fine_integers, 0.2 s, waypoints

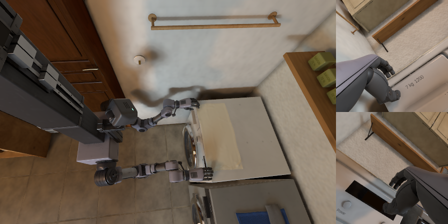R 658 -252 835, 80 -1 -60, 60 -1 80, 48, tips 15 17 124, 23 80 126, 5 80 125, -13 76 122, -35 78 109. L 664 213 838, 79 -6 -60, -60 4 -80, 43, tips 15 -19 124, 23 -77 125, 5 -77 125, -13 -74 122, -34 -74 109. Base. Camera 349 -278 1896, 8 41 -91, 99 -11 4
65841,-25168,83512,16781,16521,8285,4776,1534,1712,12439,2345,7970,12551,500,8006,12537,-1338,7618,12189,-3455,7791,10889,66433,21342,83798,-16154,17415,-8652,4295,1471,-1900,12415,2318,-7684,12541,500,-7706,12520,-1320,-7414,12196,-3381,-7446,10947,0,0,0

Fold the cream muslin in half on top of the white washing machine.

66288,-25198,83543,15602,15391,9368,3625,1535,2319,12498,2231,7322,12557,500,7390,12535,-1343,7473,12185,-3315,7204,10911,66767,21299,83690,-14921,16370,-9891,3238,1493,-2346,12401,2207,-6969,12561,500,-7099,12540,-1306,-7068,12196,-3349,-7090,10948,74,42,-9
